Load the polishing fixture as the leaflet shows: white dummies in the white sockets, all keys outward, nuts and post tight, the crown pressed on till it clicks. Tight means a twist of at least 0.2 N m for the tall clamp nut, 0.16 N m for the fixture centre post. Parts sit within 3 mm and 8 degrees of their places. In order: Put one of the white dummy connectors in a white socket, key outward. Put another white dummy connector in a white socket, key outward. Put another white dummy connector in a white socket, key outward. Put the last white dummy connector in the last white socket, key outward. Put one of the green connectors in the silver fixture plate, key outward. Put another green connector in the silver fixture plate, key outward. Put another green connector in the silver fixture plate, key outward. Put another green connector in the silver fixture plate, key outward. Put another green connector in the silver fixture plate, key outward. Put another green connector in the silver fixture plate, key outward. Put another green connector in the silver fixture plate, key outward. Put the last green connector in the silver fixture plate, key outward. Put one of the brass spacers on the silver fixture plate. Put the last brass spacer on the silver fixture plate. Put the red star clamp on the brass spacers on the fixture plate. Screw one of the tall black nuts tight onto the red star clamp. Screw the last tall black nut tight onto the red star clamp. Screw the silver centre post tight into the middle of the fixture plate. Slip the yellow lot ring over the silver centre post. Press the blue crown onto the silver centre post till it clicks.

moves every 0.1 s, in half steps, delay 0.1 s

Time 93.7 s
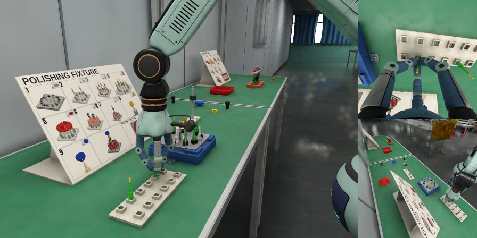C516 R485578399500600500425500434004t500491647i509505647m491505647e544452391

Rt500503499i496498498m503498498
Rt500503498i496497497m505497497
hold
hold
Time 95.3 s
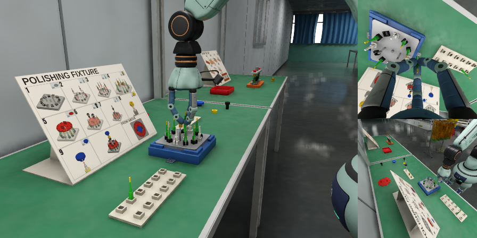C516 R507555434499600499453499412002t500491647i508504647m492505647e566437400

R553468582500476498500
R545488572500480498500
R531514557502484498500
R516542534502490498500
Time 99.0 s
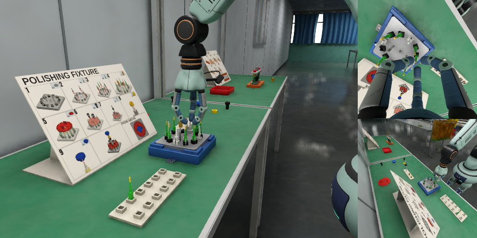C516 R506559431500600501478501402017t500483647i514508647m486509647e563439400

R451514409498494500500
R452514411498494500500
R452512413498494502500
R450512415498494502500
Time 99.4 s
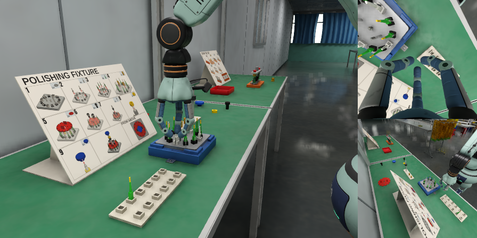C516 R495562411500600501483501402017t500483647i514508647m486509647e557441394

R448514414498492500500
R446514412500492500500
R446512412500494502500
R448512412498494502500
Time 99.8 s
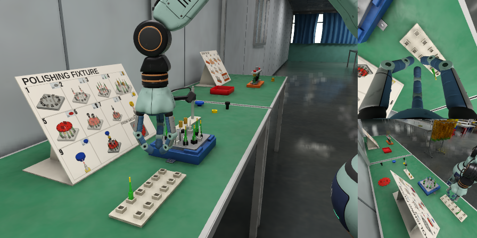C516 R483565392500600501488501401017t500483647i514508647m486509647e549446386

R450514415498494500500
R456524426498494500500
R465534442498496502500
R480540467
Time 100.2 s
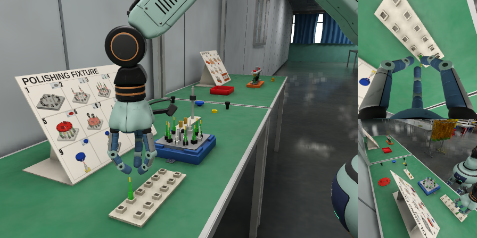C516 R474570376501600500492500400017t500483647i514508647m486509647e541453379

R494536491
R498522500
hold
hold
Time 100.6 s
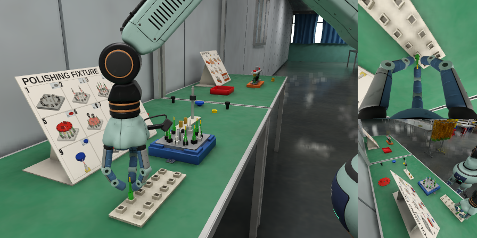C516 R473575375500600500492499400017t500483647i514508647m486509647e539456379

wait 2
R502508502
R502514502t500504500i497498500m504498500
R502514502t500503499i496498498m504497498
R502510502t500503500i497498500m503498500
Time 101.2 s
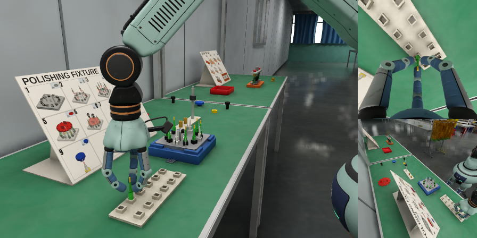C516 R473577375500600499492499400014t500485647i513508647m487508647e538457379

R500506500t500503499i496498499m503498499
Rt500501501i499500501m500500501
Rt500503499i497498499m503498499
Rt500503501i497498501m503498501
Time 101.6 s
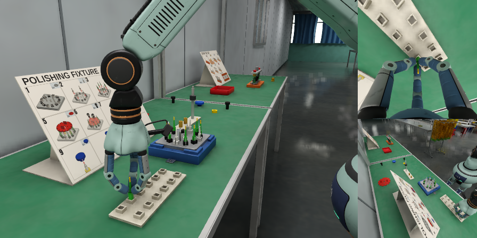C516 R473578375500600499492499400008t500488646i510506646m489506646e538458379

Rt500505500
Ri497498501m503498501
Rt500501499i498499498m502499498
Rt500502498i495497496m505497496
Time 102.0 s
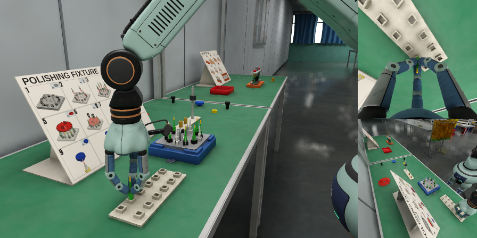C516 R473578375500600499492499400003t500491647i508505648m491505648e538458379

hold
Ri496498498m504498498
hold
hold
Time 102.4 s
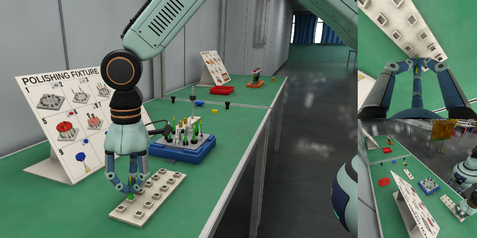C516 R473578375500600499492499400002t500491646i508504646m492504646e538458379

R500484500
R503466507
R511456529500508500500
R518454554500518500500
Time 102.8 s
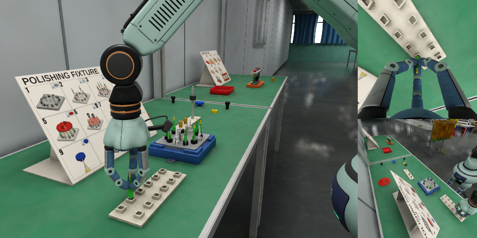C516 R474574376500600499491499400003t500491646i508504646m492505646e541454380

R524462576500526500500
R531474590500530498500
R532478594500532498500
R532478596500532500500
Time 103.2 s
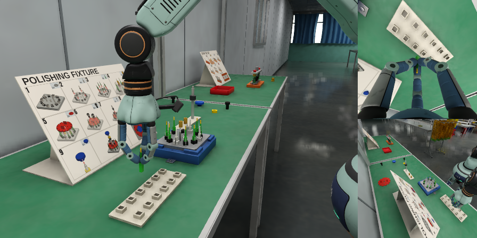C516 R479566393500600499471499404003t500491646i508504646m492505646e547448388

R534476596502534500500
R535478593502534498500
R530478594500532498500
R528478595500532500500
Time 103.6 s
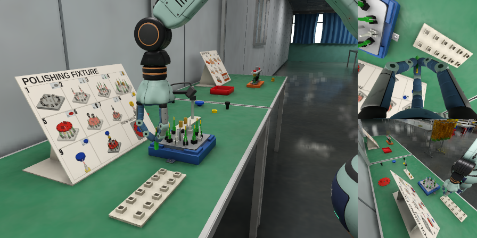C516 R487561414500600500448499415003t500491646i508504646m492505646e553445396

R530478594502532500500
R531478592502532498500
R530478594500532498500
R530478596500532500500
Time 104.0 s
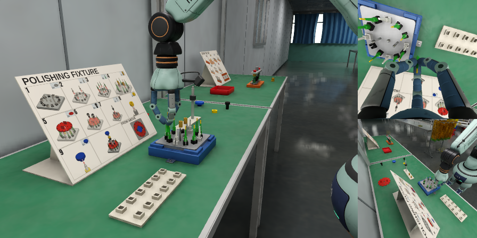C516 R493556435500600500429499430003t500491646i508504646m492505646e557444404

R532478598500532500500
R532482594500532498500
R530498585502530498500
R524514572502526500500
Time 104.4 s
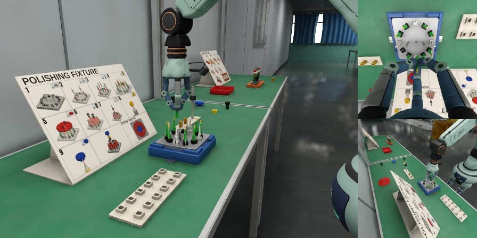C516 R500552456500600499414499449002t500491646i508504646m492505646e560446412

R514536542502514500500
R505552515
R502554500
R500542498
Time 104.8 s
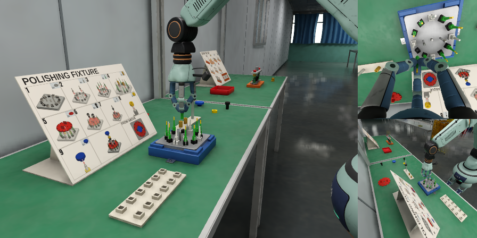C516 R503561463500600500410500457002t500491646i508504646m492505646e557450417

R500522498500500500500
R498506498
hold
hold
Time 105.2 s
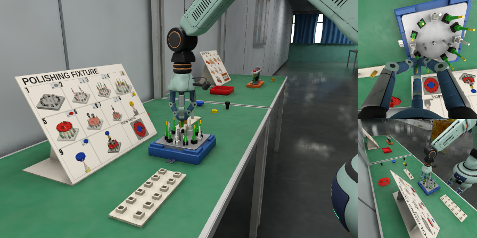C516 R503565463500600500410500457002t500491646i508504646m492505646e556452417

hold
R500504500502506498500
R498508500503510496500
R498510498
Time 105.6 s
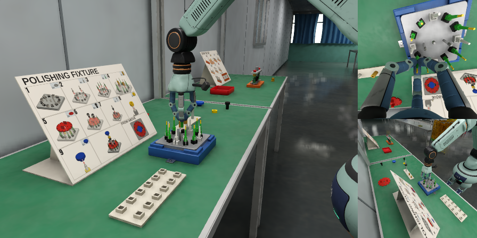C516 R503566463501600501408501461002t500491646i508504646m492505646e556452417

R500510500
R500510500
R498512500
R498514500
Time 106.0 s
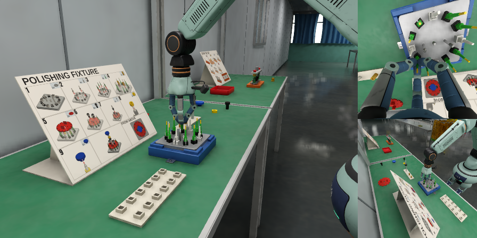C516 R502568463501600501408502461002t500491646i508504646m492505646e555453418

R500514500
hold
hold
R500502500
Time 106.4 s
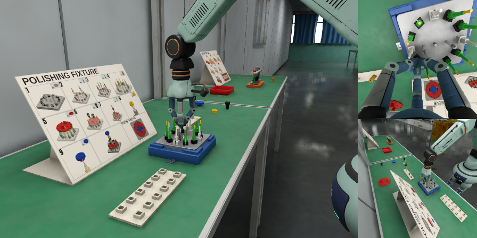C516 R502570463501600501408502461002t500491646i508504646m492505646e554454418

hold
hold
hold
R500500500500502500500t500501499i498499499m502499499
Rt500499500i499500500m501500500
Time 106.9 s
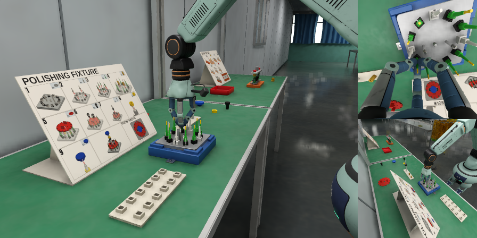C516 R502570463501600501408502462003t500491646i508504646m492505646e554454418

Rt500498500i502501500m498501500
R500498500t500496500i504502500m496502500
R500486502t500494500i506504500m494503500
R500470502m495503500
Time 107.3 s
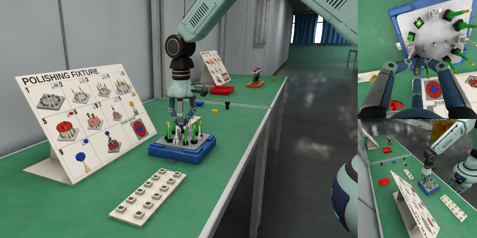C516 R502569463501600501408502462010t500487646i511506646m489506646e555454418

R498448500
R500434492
R507444465
R515464436
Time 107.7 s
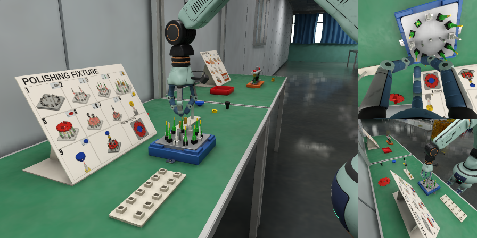C516 R503557460501600501407501462017t500484646i514508647m486508646e559447413

R519484416
R521496406498498502500
R521502404
R521504404
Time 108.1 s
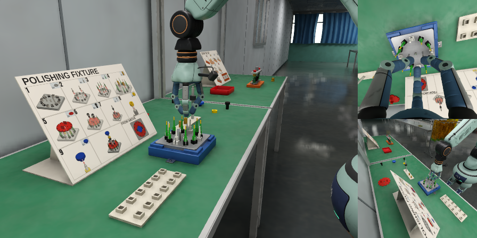C516 R507555440500600501408500461017t500484646i514508647m485508646e565439403

R520502408
R518498418
R514498438
R510500459
